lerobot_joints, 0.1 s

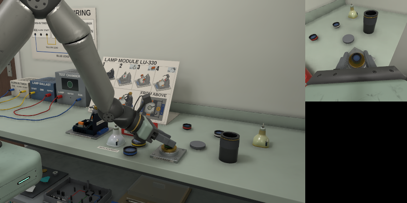R joints -24 35 27 125 -158 40 -27, 462 425 52, 65 55 -52, 65 -76 0, 45. Torso joints 484. Base. Camera 775 -348 405, -42 87 -26, 90 44 2
{"j1.pos": -24.2, "j2.pos": 35.4, "j3.pos": 27.2, "j4.pos": 124.8, "j5.pos": -158.5, "j6.pos": 39.7, "j7.pos": -26.8, "grip.pos": 41, "t1.pos": 484.3, "forward.pos": 0.0, "left.pos": 0.0, "turn_left.pos": 0.0}

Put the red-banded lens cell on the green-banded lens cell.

{"j1.pos": -26.7, "j2.pos": 33.9, "j3.pos": 26.9, "j4.pos": 121.8, "j5.pos": -154.7, "j6.pos": 35.5, "j7.pos": -29.5, "grip.pos": 41, "t1.pos": 484.2, "forward.pos": -0.1, "left.pos": 0.0, "turn_left.pos": 0.0}
